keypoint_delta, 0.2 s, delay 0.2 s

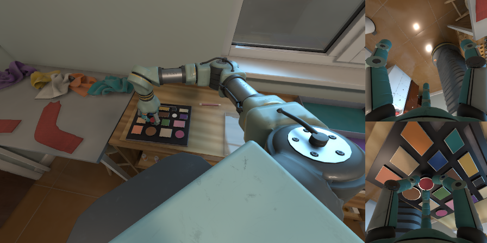R -141 551 409, 0 100 0, 99 0 14, 30, tips 0 -23 147, 20 11 147, -20 11 147. L -646 257 -24, 1 100 0, 20 0 98, 142, tips 0 82 147, 71 -41 147, -71 -41 147. Base. Head -34 54. Camera 599, 0 81 58, 100 0 0

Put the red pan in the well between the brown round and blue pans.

R505503500508500503478501498t500503500i495498498m505498498 L500500500 B500500500
